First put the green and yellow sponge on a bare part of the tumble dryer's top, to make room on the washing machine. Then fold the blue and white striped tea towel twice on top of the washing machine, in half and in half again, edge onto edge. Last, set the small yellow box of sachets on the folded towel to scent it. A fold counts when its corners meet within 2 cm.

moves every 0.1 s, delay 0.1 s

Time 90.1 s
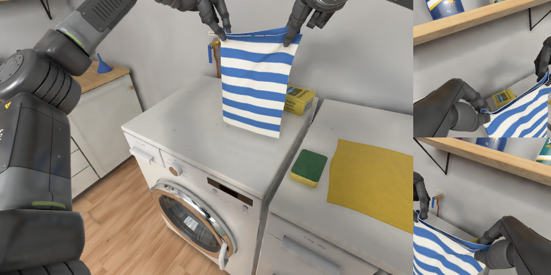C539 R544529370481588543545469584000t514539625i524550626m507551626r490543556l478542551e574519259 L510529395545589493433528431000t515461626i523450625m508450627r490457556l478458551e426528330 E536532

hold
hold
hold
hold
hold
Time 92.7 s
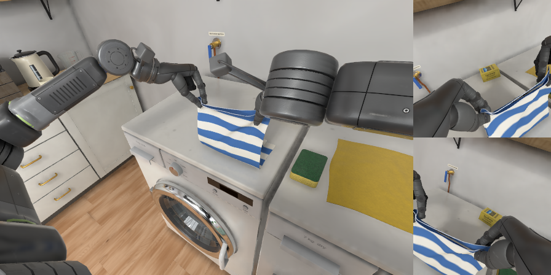C539 R524563344482591537549475584000t514539625i524550626m507551626r490543556l478542551e584523256 L491563369543590490433524430000t515461626i523450625m508450627r490457556l478458551e393550314 E536532

hold
hold
hold
hold
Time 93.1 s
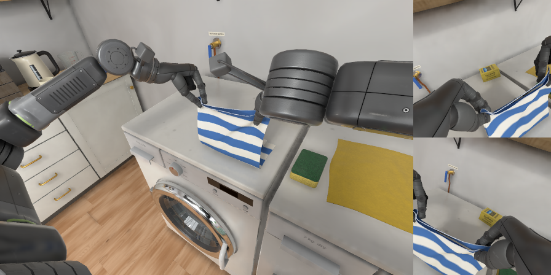C539 R524563344482591537549475584000t514539625i524550626m507551626r490543556l478542551e584523256 L491563369543590490433524430000t515461626i523450625m508450627r490457556l478458551e394550314 E536532

hold
R505491505501499500500 L504490505501500500500
R510481512503498499500 L509481512502500499500
R516472518505498499500 L515472518503500498500
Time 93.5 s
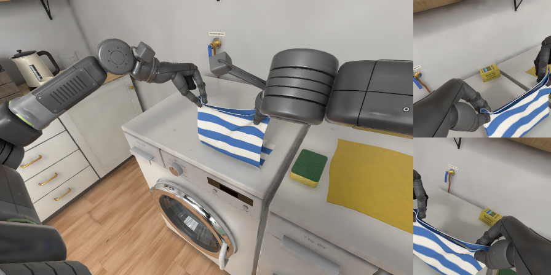C539 R525562345482591537548475584000t514539625i524550626m507551626r490543556l478542551e585523256 L492562370543590490433525430000t515461626i523450625m508450627r490457556l478458551e394550314 E536532

R519466522506498499500 L519466523504500497500e522483517
R521463525507497499500 L520462526504500496500e525480518
R521463526507497498500 L520463527504500496500e526481517
R523468528507498498500 L521467528503500497500e530483518
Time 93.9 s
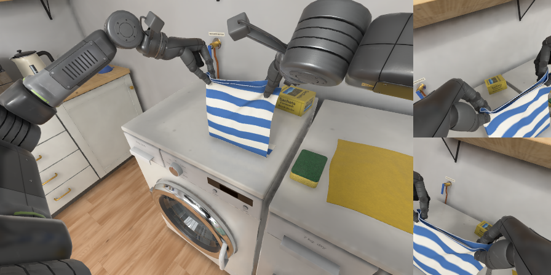C539 R531551354482589543545469584000t514539625i524550626m507551626r490543556l478542551e585521255 L498551378546589494433529431000t515461626i523450625m508450627r490457556l478458551e403543321 E536532

R523472530507498499500 L523472530503500498500e534483518
R525478532506498499500 L525478532502499498500e537484517
R526482533506498499500 L526482533502499498500e540485516
R525486531506499499500 L524484531
